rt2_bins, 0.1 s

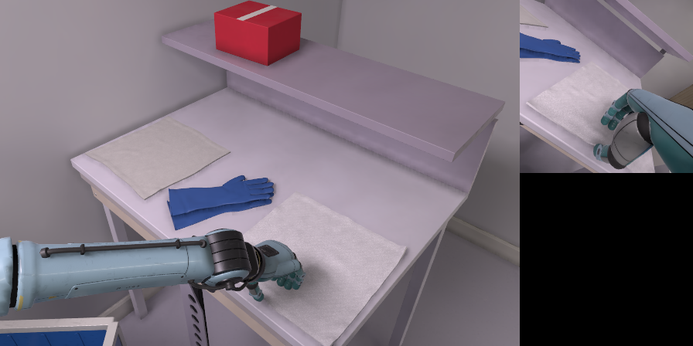R 497 193 41, 4 5 -100, 68 73 7, 38, tips 17 28 148, 25 83 149, 4 83 149, -15 84 145, -33 86 130. Camera 456 -380 788, 3 79 -61, 100 -4 0

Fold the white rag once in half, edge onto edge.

0 128 128 124 128 128 128 170 128 128 128 128 128 128 128 128 128 128 128 128 128 128 128
